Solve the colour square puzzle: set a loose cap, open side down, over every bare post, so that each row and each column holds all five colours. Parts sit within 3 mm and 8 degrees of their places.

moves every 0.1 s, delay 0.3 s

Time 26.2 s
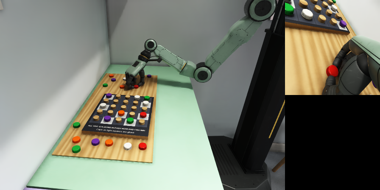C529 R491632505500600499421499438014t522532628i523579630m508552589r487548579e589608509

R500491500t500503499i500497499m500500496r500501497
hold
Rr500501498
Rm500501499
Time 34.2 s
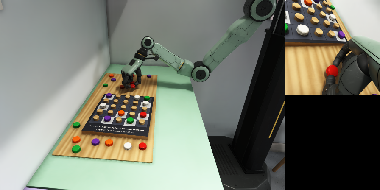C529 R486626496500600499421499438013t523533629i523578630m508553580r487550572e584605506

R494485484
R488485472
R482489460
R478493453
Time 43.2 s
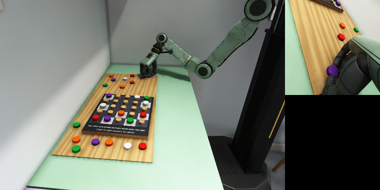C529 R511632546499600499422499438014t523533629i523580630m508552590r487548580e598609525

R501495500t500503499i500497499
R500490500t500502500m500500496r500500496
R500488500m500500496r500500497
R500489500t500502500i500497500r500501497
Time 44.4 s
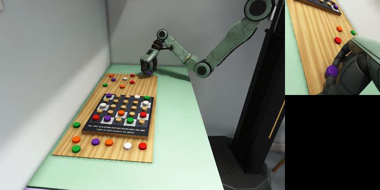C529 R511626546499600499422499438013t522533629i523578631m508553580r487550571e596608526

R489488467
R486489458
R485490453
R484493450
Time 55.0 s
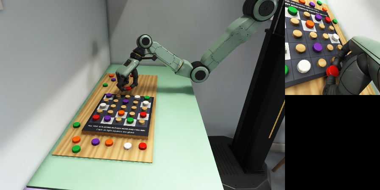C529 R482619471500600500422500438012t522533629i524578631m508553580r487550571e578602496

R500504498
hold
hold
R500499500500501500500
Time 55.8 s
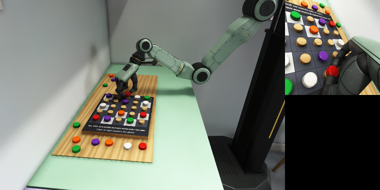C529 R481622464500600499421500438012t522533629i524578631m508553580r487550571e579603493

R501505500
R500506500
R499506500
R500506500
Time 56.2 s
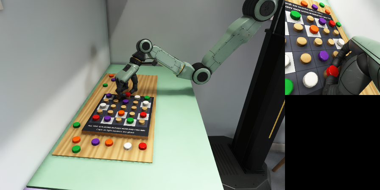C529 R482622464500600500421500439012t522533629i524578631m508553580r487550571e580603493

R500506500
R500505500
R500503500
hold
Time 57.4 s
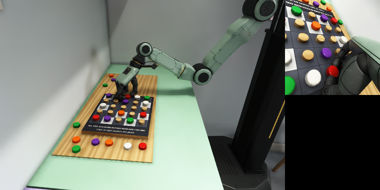C529 R481626464500600500421500439015t522532629i524579631m508553580r487550571e581604493

Rt500497500
Rt500499500i499503500m500500504r500499503
Rt500501500m500500506r500498505
R500498500m500500507r500499506
R500496500t500501500m500500505r500499505
R500492500
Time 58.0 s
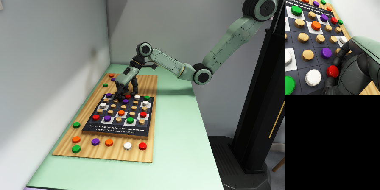C529 R481626464500600500421500439020t522528629i523582631m508552581r487550572e581604493

R500488500m500500502
R499487506t500499500i500501500r500500501
R496489516
R492491529
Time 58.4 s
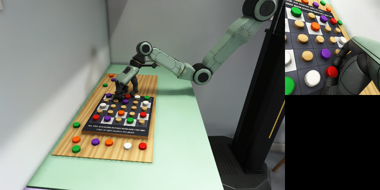C529 R481625464500600500421500439019t522529629i523583631m508552588r487548578e580603493

R489493540t500499500
R487496546
R486501548
R487506545
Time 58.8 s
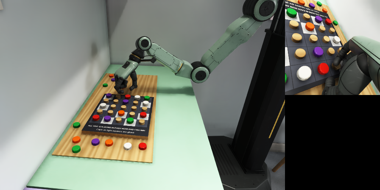C529 R480620471500600500421500439020t522529629i523584631m508552589r487548580e577601496

R489511539
R491513531500499501500
R493512523
R496510516
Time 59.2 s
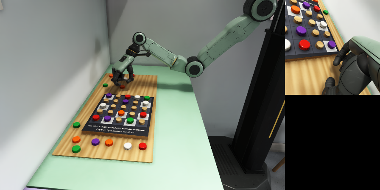C529 R474619490500600499421500438020t522528629i523584631m508552590r487548580e573597505

R497506510
R499503506
R500501502
hold
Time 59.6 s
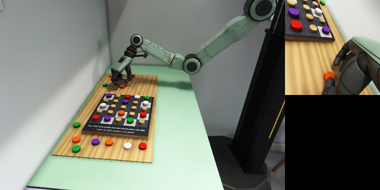C529 R471625503500600499422499438020t522528629i523584631m508552590r487548580e572595510

hold
R499505499
R498510499
R499512499
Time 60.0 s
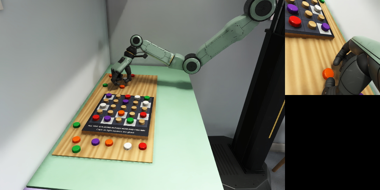C529 R470626504500600499422499438020t522528629i523584631m508552590r487548580e572595511

R500512500t500502500i500498500
R500509500t500505500i501495500
R500505500i501495500
R501503500i501495500
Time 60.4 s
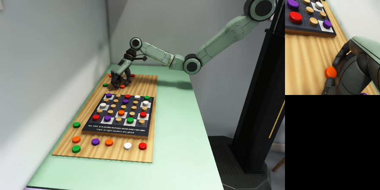C529 R470630504500600499422499438020t522528629i523584631m508552590r487548580e572596511

Rt500502500i500495500
Rt500498500i500499500
R501502501t500500499i500498499m500500498r500500498
R501500501m500499496r500500496
R501495501t500503499i500497500
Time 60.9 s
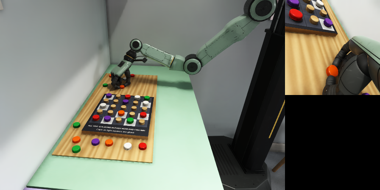C529 R470632504499600499422499438013t522533629i523579631m508552590r487548580e573596510

R500490500m500500496r500500496
R500488500i500497499m500500496r500500497
R500489500i501496499r500501497
R500491500t501503499m500501497r500501498
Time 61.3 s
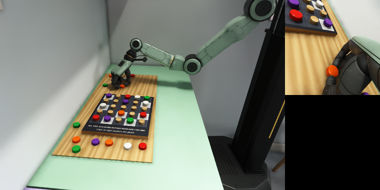C529 R470631504500600499422499438013t522533628i523578630m508551586r487548576e573596511

R500495500t500502499r500501498
hold
hold
hold
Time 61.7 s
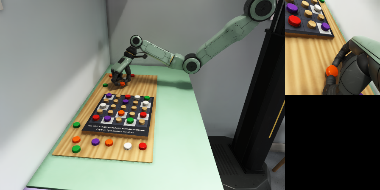C529 R470626504499600499422499438012t523533629i524578631m508552581r487549572e572595511

R500496495
R500492489
R499487478
R499484468
R499486456
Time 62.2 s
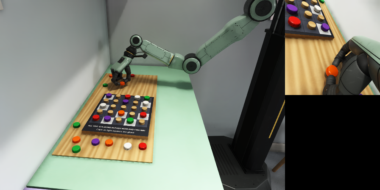C529 R470626504500600499422499438012t522533629i524578631m508553581r487550571e571595510

R499490450
R498495451
R498500457500501500500
R500504466
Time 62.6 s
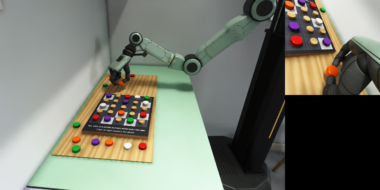C529 R469620493499600499422499438012t522533629i524578631m508553581r487550571e570595504

R500506475
R500507484
R500507493
R500504498
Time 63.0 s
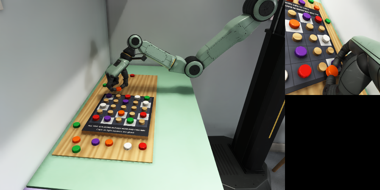C529 R469619471500600500421500439012t522533629i524578631m508553581r487550571e569595495

hold
hold
R500501500
R500503499
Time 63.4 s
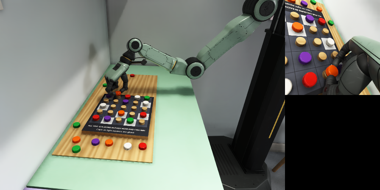C529 R469622466500600500421500439012t522533629i524578631m508553581r487550571e570595493

R500505499
R500505500
R500506500
R500506500
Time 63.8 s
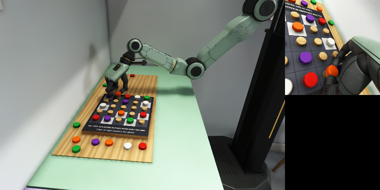C529 R469623466500600499421499438012t522533629i524578631m508553581r487550571e570595493

R500506500
R500505501
R500503501
R500501500
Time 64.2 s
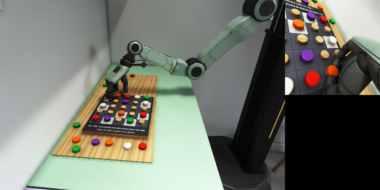C529 R469625466500600499421499438012t522533629i524578631m508553581r487550571e571596493

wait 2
Rt500501500i500498499
Rt501500500i500499500
Rt500499500i500501500
hold
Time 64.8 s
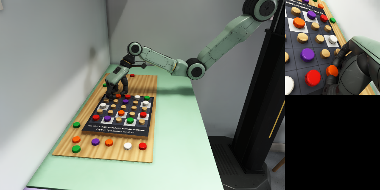C529 R469626466500600499421499439012t522533629i524578631m508553581r487550571e571596493

Rt500499500i500501500
Rt500498500i500501500
Rt500496501i500504500
Rt500496500
Rt500499500m500500503r500499503
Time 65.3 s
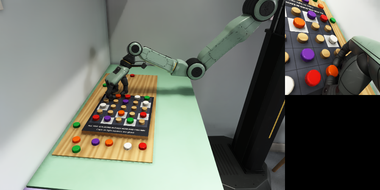C529 R469626466500600499421499438015t523532629i523579631m508553581r487550571e571596493

Rm500499506r500499505
R500498500i499500500m500500506r500499506
R500496500m500500505r500500505
R500492500t500501500
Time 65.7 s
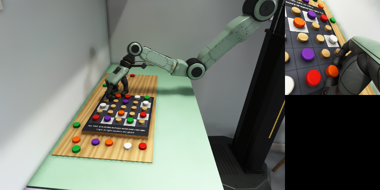C529 R469626466500600499421499438020t523529629i523583631m508553582r487549573e571596493

R500489500
R501488507t500499500i500501500m500500501r500500501
R503489519i500501499
R506491533500501499500
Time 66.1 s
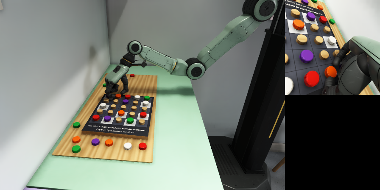C529 R469624466500600499421499438019t523529629i523583631m508552589r487549579e571596493

R507493544500502499500
R508495550500502500500
R509497553500503500500
R509498554
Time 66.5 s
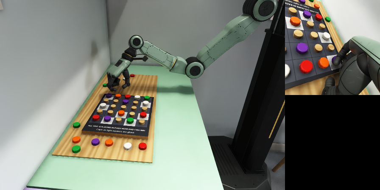C529 R470619477500600500420500439020t523529629i523584630m508552589r487549580e571596497

R509499554500502499500
R509500554500502499500
R509502554501502500500
R509504552501503500500
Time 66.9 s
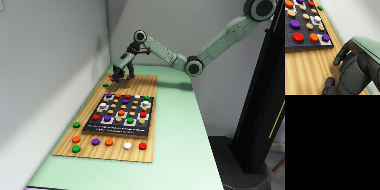C529 R475618500499600499418499442020t522529629i523584630m508552589r487549580e574598507

R509506552
R508508549500502499500
R507511545500503500500
R507512537
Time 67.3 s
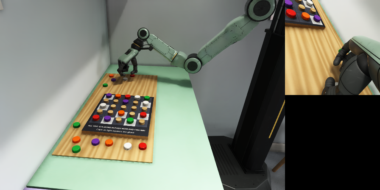C529 R479619524499600499416499445020t522529629i523584630m508552589r487549580e576597518

R506511528501502500500
R503508520
R502505512
R501502506500501500500
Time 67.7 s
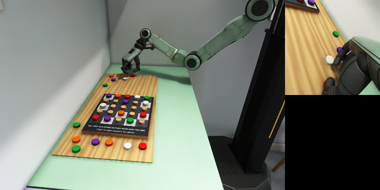C529 R482624543499600499415499448020t522528629i523584630m508552589r487549580e578596527

R501501502
hold
hold
hold
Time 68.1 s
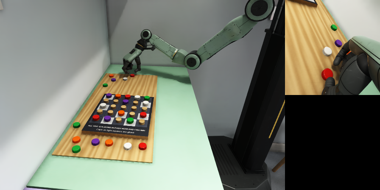C529 R483626548499600499414499449020t522528629i523584630m508552589r487549580e579596529

R500505499
R500510499
R500512499
R500511499t500502499i500499500
R500509499t500505500i501495501
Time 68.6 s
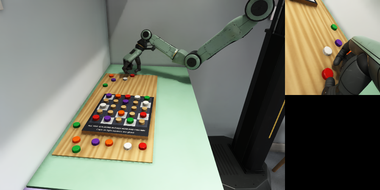C529 R483627548499600499414499449020t522528629i523584630m508552589r487549580e579596529

R500506500
Ri501495500
Ri500495500
Rt500498500i499500500
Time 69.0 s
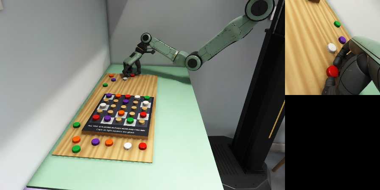C529 R483632547500600499414499449018t523530629i523583630m508552589r487549580e580597528

Rt500499499i500499499m500500499r500500499
R501499500t500500499i500498499m500500496r500500496
R500495500t500502499i500497499
R500490500i500497500m500500496r500500496
R500487500m500500496r500500497
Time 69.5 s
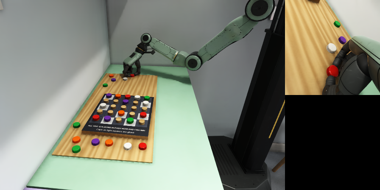C529 R483632547499600499414499449015t522532629i523580630m508552589r487549580e580597528

R500488500t500502500m500500496r500500497
R500491500i500497499m500500497r500501497
Rt500502499i501496499
R500499500
